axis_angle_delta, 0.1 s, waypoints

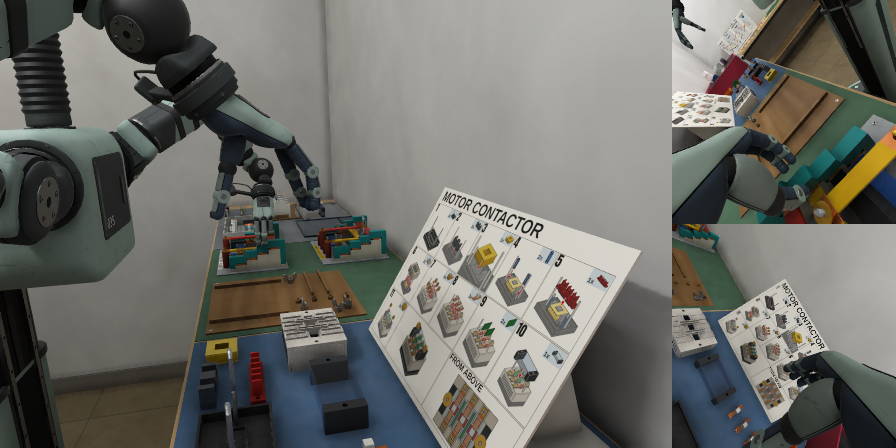R 369 -293 304, -1 0 -100, 95 30 -1, 81, tips 13 -10 103, 18 89 104, 3 90 105, -11 90 102. L 358 407 78, -2 1 -100, -3 100 1, 24, tips 13 -21 105, 20 -58 105, 5 -57 105, -8 -34 54. Base. Camera 367 -780 394, 16 96 -23, 98 -17 -4

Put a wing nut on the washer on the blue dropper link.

right position: 0.0 -0.1 0.0; rotation: -0.03 -0.28 -0.96 0.4
left position: 2.3 -4.9 3.1; rotation: -0.40 -0.62 -0.68 0.5; gripper: 2.5; thumb: 0.0 0.0 0.0; index: 0.0 0.0 0.0; middle: 0.0 0.0 0.0; ring: 0.0 0.0 0.1
base: 0.0 0.0 0.0
